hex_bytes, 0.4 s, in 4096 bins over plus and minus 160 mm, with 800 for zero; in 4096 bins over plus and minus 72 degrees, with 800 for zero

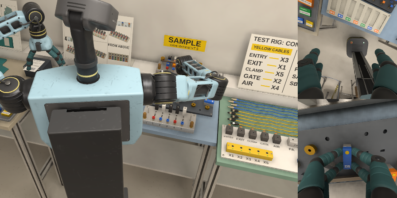R 204 961 1129, 0 100 0, -94 0 34, 12, tips 19 -15 130, 19 14 131, -19 14 131, -19 -15 131. L -400 651 943, 0 100 0, 99 0 11, 112, tips 19 66 131, 19 -66 131, -19 -66 131, -19 66 131. Base. Camera 992, 3 66 75, 100 -4 0

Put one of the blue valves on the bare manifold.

80580075D800800800FFF800800800800800800800800800800800800800800800800800800000800800800800800800800800800800800800800800800
